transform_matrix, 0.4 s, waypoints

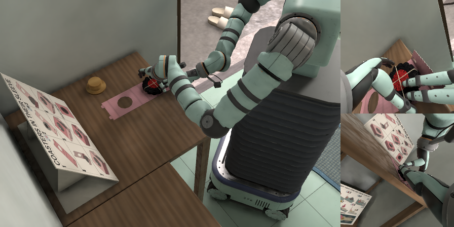R 401 139 776, 36 24 -90, 75 50 43, 25, tips 47 87 63, 24 120 81, 3 129 85. L 493 175 819, 0 0 -100, -93 38 0, 81, tips 13 23 96, 18 -102 97, 3 -102 98. Base. Camera 63 1024 1906, 23 -55 -80, -93 -37 -2
right matrix: -0.553 0.751 0.360 0.401 0.833 0.499 0.238 0.139 -0.001 0.432 -0.902 0.776; gripper: 0.025; thumb: 0.047 0.087 0.063; index: 0.024 0.120 0.081; middle: 0.003 0.129 0.085
left matrix: -0.375 -0.927 -0.002 0.493 -0.927 0.375 0.001 0.175 -0.001 0.002 -1.000 0.819; gripper: 0.081; thumb: 0.013 0.023 0.096; index: 0.018 -0.102 0.097; middle: 0.003 -0.102 0.098
base: 0.000 0.000 0.000

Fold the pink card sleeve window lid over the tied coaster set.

right matrix: -0.552 0.761 0.340 0.400 0.834 0.504 0.224 0.138 -0.001 0.408 -0.913 0.770; gripper: 0.010; index: 0.023 0.116 0.086; middle: 0.003 0.121 0.094
left matrix: -0.421 -0.907 -0.002 0.504 -0.907 0.421 0.001 0.208 0.000 0.002 -1.000 0.848; thumb: 0.013 0.022 0.096
